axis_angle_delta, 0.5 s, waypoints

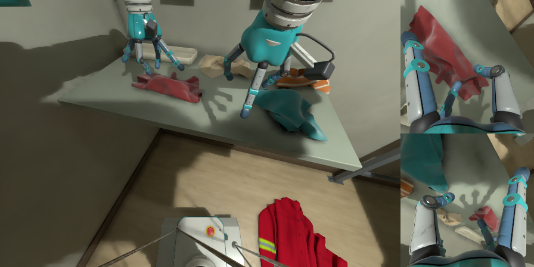R 429 -106 893, 36 2 -93, 20 98 10, 63, tips 0 -39 123, 92 0 112, 0 38 123, -92 0 112. L 562 145 854, -10 2 -99, -96 27 10, 35, tips 0 24 123, 95 0 110, 0 -24 123, -96 0 109. Base. Head 0 52. Camera 152 0 1053, 61 0 -79, 0 -100 0

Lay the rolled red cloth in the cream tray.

right position: 3.4 4.4 -1.7; rotation: 0.32 0.30 -0.90 24.1; gripper: 7.0; thumb: 0.0 -0.4 0.0; index: 0.4 0.0 -0.4; middle: 0.0 0.4 0.0; ring: -0.4 0.0 -0.4
left position: 1.1 2.2 -0.1; rotation: -0.06 -0.30 0.95 6.8; gripper: 4.7; thumb: 0.0 0.7 0.0; index: 0.2 0.0 -0.2; middle: 0.0 -0.7 0.0; ring: 0.0 0.0 0.0
base: 0.0 0.0 0.0
head: -0.1 0.0
